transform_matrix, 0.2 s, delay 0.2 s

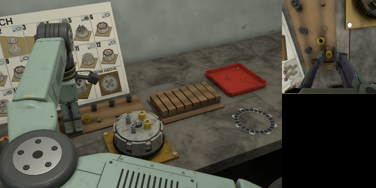R 787 149 33, 0 0 -100, -96 26 0, 30. Base. Camera 167 286 538, 71 -41 -57, -51 -86 -3
matrix: -0.262 -0.965 -0.004 0.787 -0.965 0.262 0.002 0.149 -0.001 0.004 -1.000 0.033; gripper: 0.030
base: 0.000 0.000 0.000

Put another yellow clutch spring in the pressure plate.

matrix: -0.263 -0.965 -0.004 0.788 -0.965 0.263 0.002 0.149 -0.001 0.004 -1.000 0.033; gripper: 0.014
